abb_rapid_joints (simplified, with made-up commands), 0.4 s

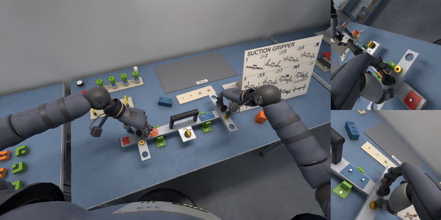R joints 21 37 -27 103 43 -67 0, 535 -214 106, -1 -1 -100, 87 50 -1, 37, tips 15 20 124, 24 72 125, 6 72 125, -10 40 65, -21 39 58. L joints 36 55 -60 116 81 -59 -43, 376 143 106, 0 1 -100, 0 100 1, 37, tips 15 -21 124, 24 -72 125, 6 -72 125, -10 -41 63, -21 -39 56. Torso joints 811. Base. Head 6 57. Camera 119 7 689, 54 6 -84, 10 -99 0
T_ROB_R: MoveAbsJ [21.1,37.3,-27.3,102.8,42.6,-66.8,0.4], v10, fine, tool0;
T_ROB_R: g_MoveTo 37.1;
T_ROB_R: Set_thumb [15.2,20.2,124.0];
T_ROB_R: Set_index [24.1,72.2,125.1];
T_ROB_R: Set_middle [6.1,72.5,124.7];
T_ROB_R: Set_ring [-9.8,40.4,64.6];
T_ROB_R: Set_little [-21.0,38.7,57.6];
T_ROB_L: MoveAbsJ [35.7,54.7,-60.4,115.8,80.9,-58.7,-43.4], v10, fine, tool0;
T_ROB_L: g_MoveTo 36.7;
T_ROB_L: Set_thumb [14.8,-20.6,123.9];
T_ROB_L: Set_index [23.9,-72.2,124.9];
T_ROB_L: Set_middle [6.3,-72.4,125.2];
T_ROB_L: Set_ring [-10.0,-40.8,62.6];
T_ROB_L: Set_little [-21.4,-39.3,56.4];
Set_torso [810.8];
Set_base [0.0,0.0,0.0];
Set_head [5.9,56.9];

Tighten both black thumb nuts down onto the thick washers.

T_ROB_R: MoveAbsJ [37.6,40.4,-39.8,82.9,82.6,-73.0,-58.2], v200, fine, tool0;
T_ROB_R: g_MoveTo 36.7;
T_ROB_R: Set_thumb [15.2,21.2,124.0];
T_ROB_R: Set_index [24.1,72.3,125.1];
T_ROB_R: Set_middle [6.0,73.0,124.6];
T_ROB_R: Set_ring [-9.9,40.6,65.7];
T_ROB_R: Set_little [-21.1,38.7,59.3];
T_ROB_L: MoveAbsJ [8.8,49.2,-39.5,130.4,34.0,-62.6,14.9], v300, fine, tool0;
T_ROB_L: Set_thumb [14.9,-20.4,123.9];
T_ROB_L: Set_index [23.9,-72.1,124.9];
T_ROB_L: Set_middle [6.3,-72.3,125.3];
T_ROB_L: Set_ring [-10.0,-40.6,66.0];
T_ROB_L: Set_little [-21.5,-39.7,59.6];
Set_head [5.8,56.9];
